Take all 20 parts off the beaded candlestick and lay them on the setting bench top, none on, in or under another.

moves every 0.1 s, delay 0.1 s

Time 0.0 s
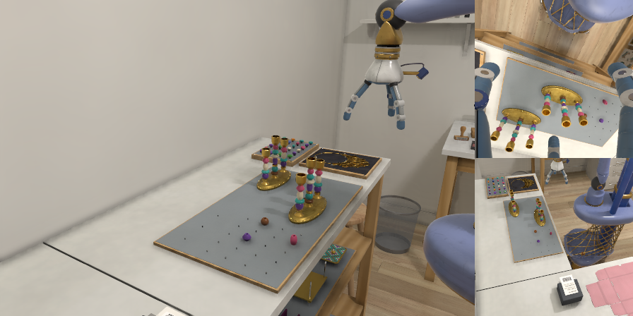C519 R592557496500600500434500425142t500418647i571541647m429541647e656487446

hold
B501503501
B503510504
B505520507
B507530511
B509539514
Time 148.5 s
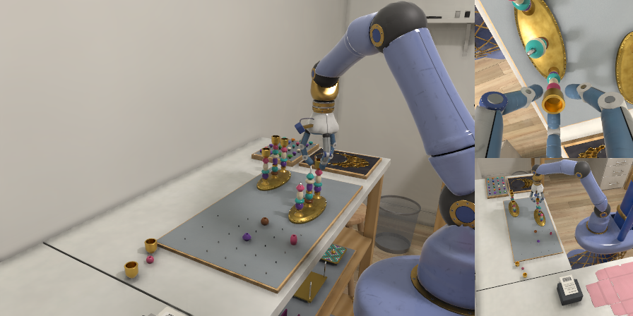C519 R558593509501600500497500600034t500475646i522512646m479512646e572502435

R500500500500554500500
R500500500500555500500
R500500500501555500500e485505496
R501500500501554500500
R500500500500554500500
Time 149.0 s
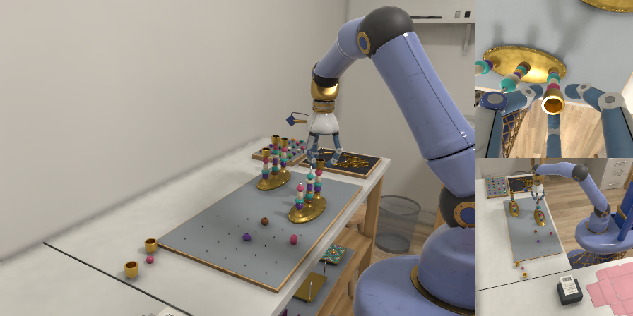C519 R558593509500600500584500555034t500475646i522512646m479512646e566504433

R500499500500555500500
R500500500500555500500
R500500500500554500500
R500500500500548500500
R500500500500538500500
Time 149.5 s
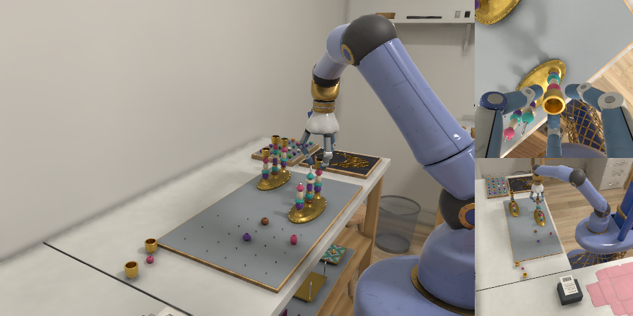C519 R558593509500600500590500457034t500475646i522512646m479512646e558507431

R500500500500524500500
R500500500500510500500
hold
hold
Rt500504500i496498500m504498500
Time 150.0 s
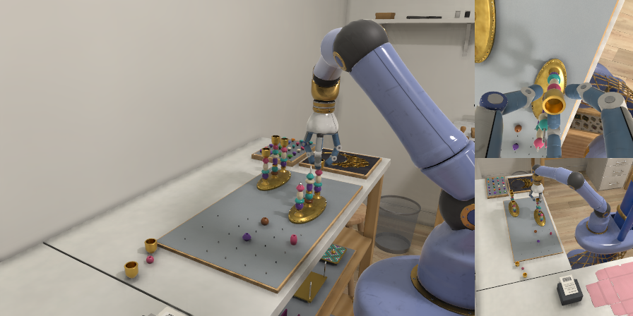C519 R558593509499600500567500426034t500475646i522512646m479512646e556509431

hold
Rt500504500i496498500m504498500
Rt500504500i496498500m504498500
Rt500504500i496498500m499500500
Rt500501499i499499499m502499499
Rt500504498i494497497m507496497
Rt500506497i491495495m511494495
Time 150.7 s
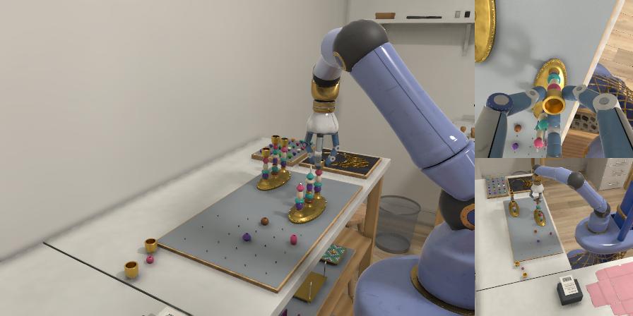C519 R558593509499600500567500426026t500480647i517510647m481511647e556509431

R500500500500494500500i492495496m510494496
R500499500500484500500m509495496
R500499500500471500500e505496500
R500500500500458500500
R500500500500451500500t500507497i492495496
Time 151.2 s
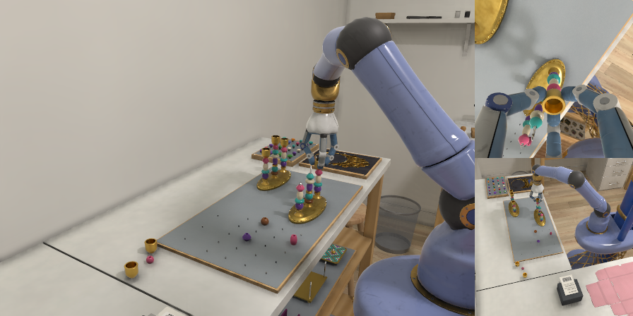C519 R558593509500600500587500451024t500481646i517510646m482510646e557508431

R500499500500448500500i491494496m511494495
R500499500500448500500t500509496i490494495m512494494
R500500500500448500500i489493495
R500500500500448500500
R500499500500448500500
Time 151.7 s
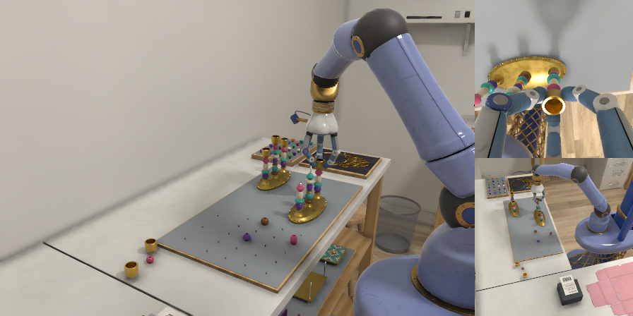C519 R558593509500600500590500544023t500481646i516510646m483510646e564504433

R501499500500448500500
R501499500500448500500
R501500500500448501500
R501500500500449500500
R501499500500448500500
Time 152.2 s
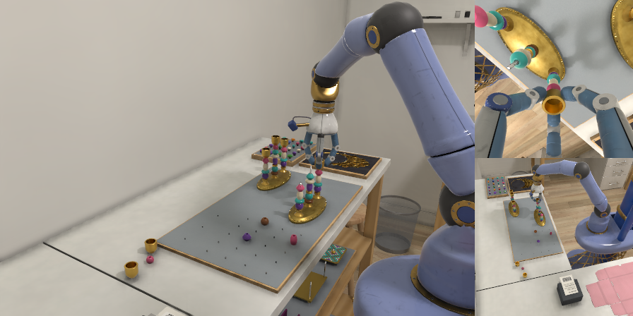C519 R558593509500600500514500599023t500481646i516509646m483510646e571502434

R500500500500448500500
R500500500500448500500
R500500501500448500500
R500500501500449500500
R500500500500449500500
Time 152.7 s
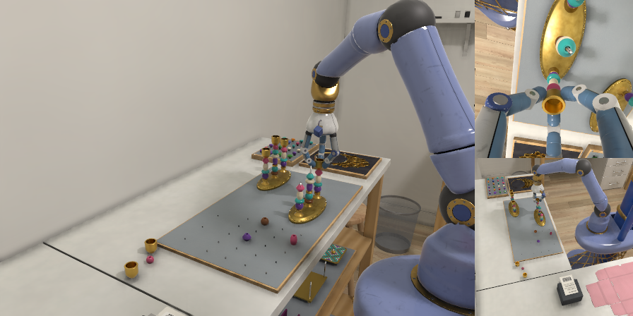C519 R558593509500600501426500568023t500481646i517509646m483510646e577500436

R500500500500448500500
R500500501500448499500
R500500501500448499500
R500500501500448500500
R500500500500448500500e505500502
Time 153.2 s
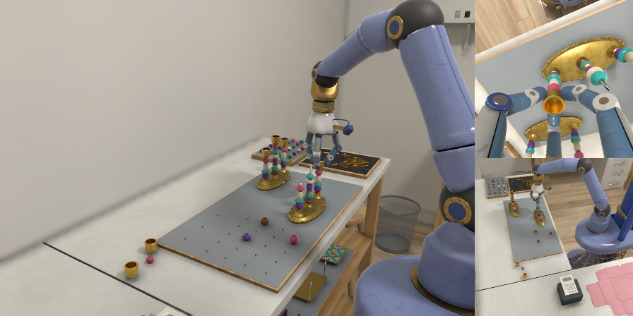C519 R557593509500600500403500477023t500481646i517509646m483510646e581500438

R500500500500448500500
R500500500500448500500m511492495
R500500500500448500500
R500500500500453500500
R500500500500464500500
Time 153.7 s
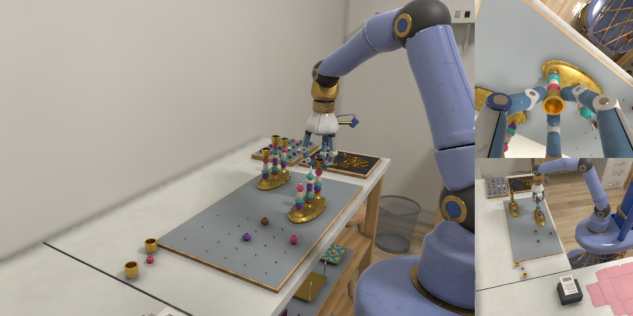C519 R558593509500600500463500407023t500481646i516510646m483509646e585500439

R500500500500478500500
R500500500500490500500
Rt500506498i493495497m508496497
hold
Rm508496496
Rt500503498i496497498m504498498
Rt500500499i499500500m500499500
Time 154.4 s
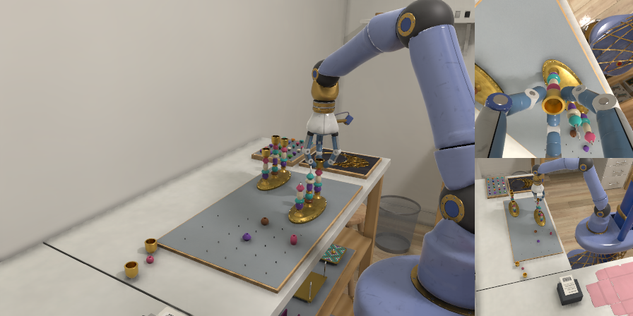C519 R558593509500600500490500400024t500480646i516510646m482510646e587500440

Rt500499500i501500500m499500500
Rt500499500i501501500m499501500
Rt500498500i502501500m498501500
Rt500497500i502502500m498502500
Ri503501500m498501500
Ri503502500m498501500
Rt500499500m499501500
hold
R500499500500504500500i501500500
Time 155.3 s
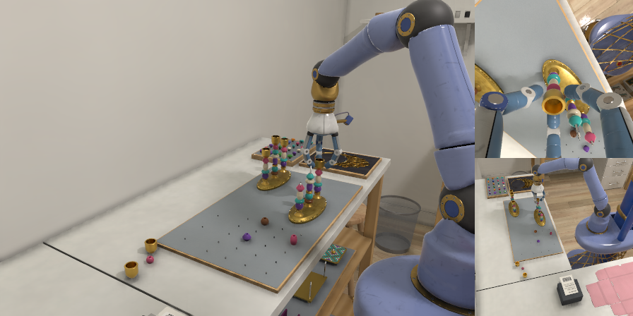C519 R558593509500600500490500400033t500476646i521512647m478512647e587500440

R500499500500510500500
R500499500500517500500
R500500500500523500500
R500500500500533500500
R500500500500544500500
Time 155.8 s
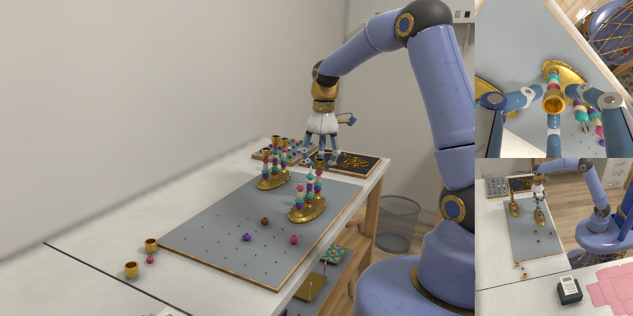C519 R558593509500600500467500405034t500475646i522512647m478512647e586500439

R500500500500552500500
R500500500500554500500
R500500500500554500500
R500500500500555500500
R500500500500555500500
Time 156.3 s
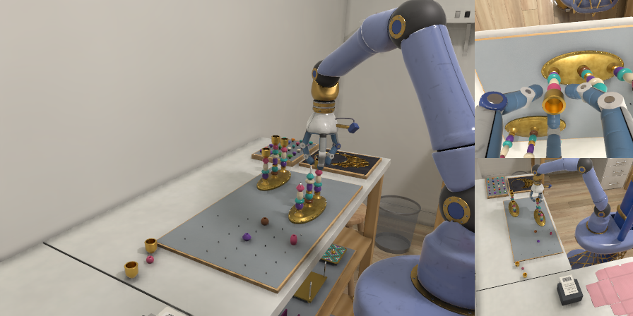C519 R558593509500600500405500470034t500475646i522512647m478512647e582500438

R500500500500555500500
R500500500500554500500
R500500500500554500500
R500500501500555500500e487502497
R500499500500555500500
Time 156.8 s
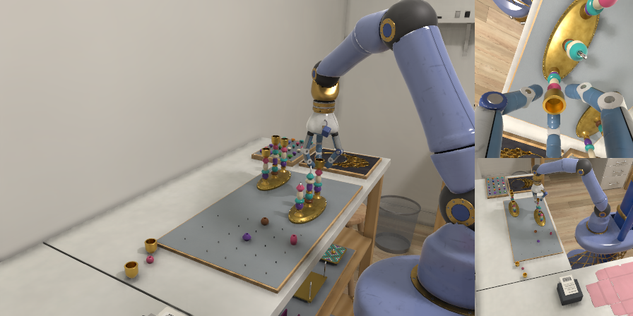C519 R558593509500600500424500566034t500475646i522512647m478512647e577500436

R500499500500554500500
R500500500500555500500
R500500500500555500500
R500500500500554500500
R500500500500554500500
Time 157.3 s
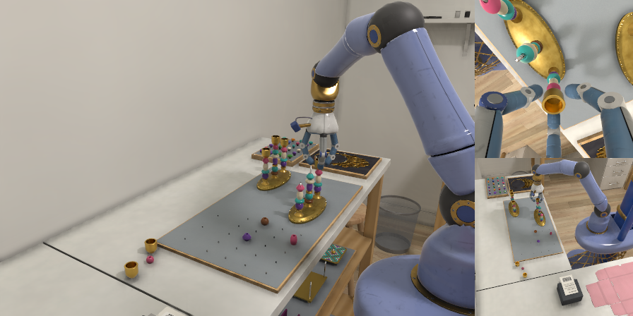C519 R558593509500600500517500599034t500475646i522512647m478512647e571502434

R500500500500555500500
R500500500500555500500
R500499499501555500500
R500500500501554500500e484507495
R500500500500554500500
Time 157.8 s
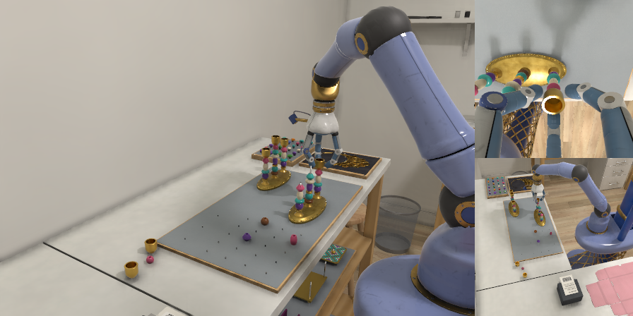C519 R558593509500600500593500536034t500475646i522512647m478512647e565504433

R500500500500554500500
R500500500500555500500
R500500500500549500500
R500500500500538500500
R501500500500524500500
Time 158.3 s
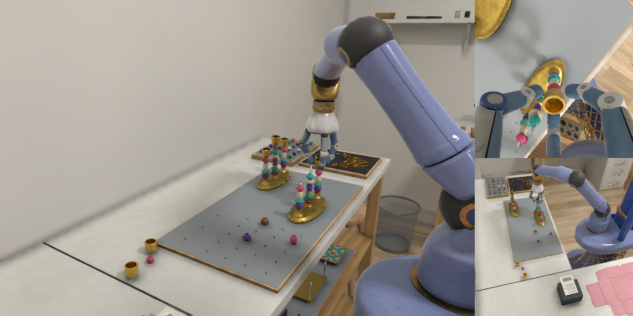C519 R558593509500600500582500442034t500475646i522512647m478512647e557508431

hold
R500500500
R500500500500500500500
Rt500504500i495497500m504498500
hold
Rt500504500m504498500
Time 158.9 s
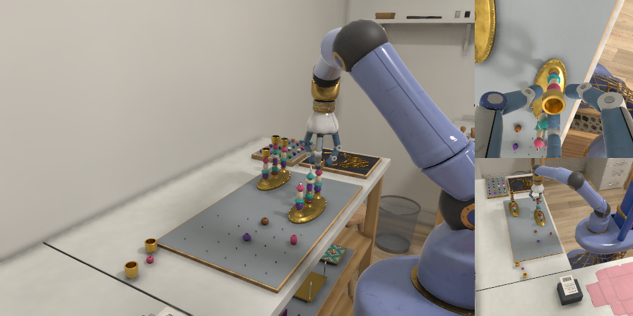C519 R558593509500600500567500426033t500476646i521512647m479512647e555509430

Rt500504500i495497500m505497500
Rt500500501i499499499m501499499
Rt500503498i494497497m505497497
Rt500507497i490494495m510494495
Rt500510495i487493493m513493493
R500499500500494500500t500509496i488493494m512493494
R500499500500484500500
R500499500500471500500
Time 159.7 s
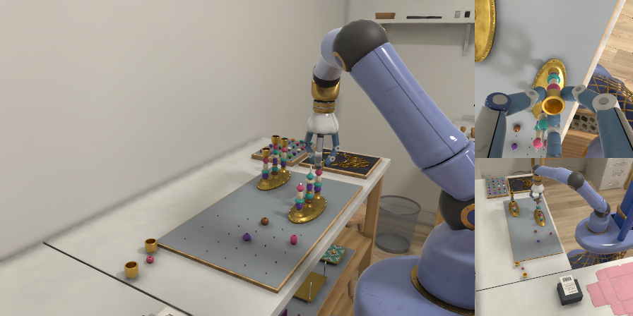C519 R558593509500600500570500428023t500480646i516509646m483510646e556509431

R500499499500458500500
R500499499500451500500
R500499500500448500500
R500499500500448500500
R500499500500448500500
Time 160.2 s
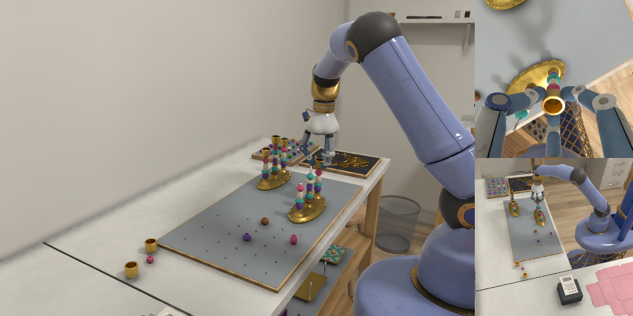C519 R558593509500600500600500496023t500480646i516509646m483509646e562505432

R500499500500448500500
R500499500500448500500
R500499500500448500500
R500499499500448500500
R500499499500448500500
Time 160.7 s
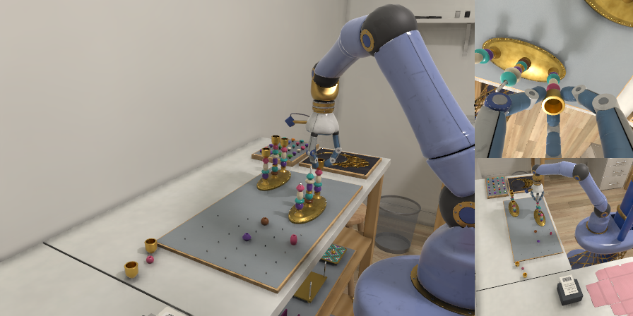C519 R558593509500600500559500581023t500480646i516509646m483509646e569502434

R501499500500448500500
R501499500500448500500
R501499500500448500500
R501500500500448500500e506499503
R501500500500449500500
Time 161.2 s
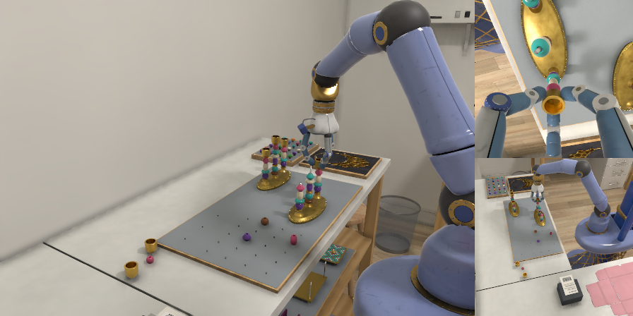C519 R558593509500600501466499594023t500480646i516509646m483509646e575501435

R501500500500448500500i489492494m512495495
R501500500500448499500
R500500500500448499500
R500500501500448500500
R501500501500448500500
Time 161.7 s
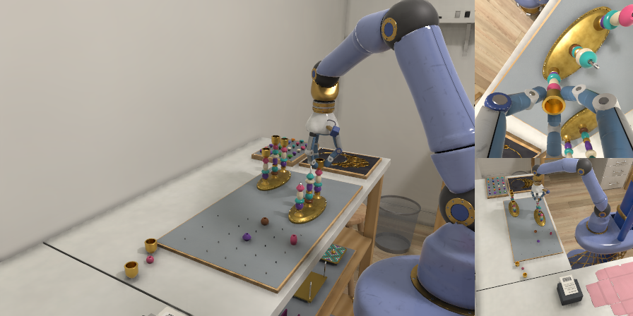C519 R558593509500600501403500525023t500480646i517509646m483510646e579500437

R500500500500448500500
R500500500500448500500
R500500501500448500500
R500500501500448500500m510493495
R500500500500449500500
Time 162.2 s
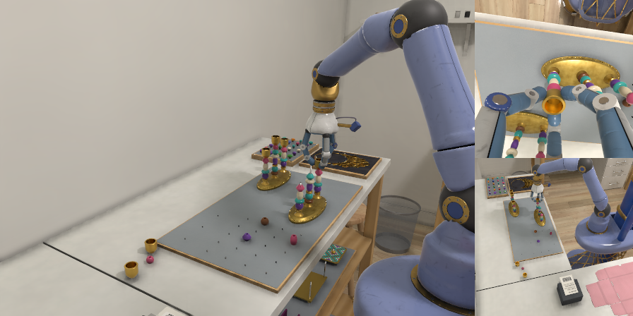C519 R558593509500600500425500434023t500481646i517509646m484510646e584500438

R500500500500454500500
R500499500500464500500
R500499500500477500500
hold
R500500500500498500500
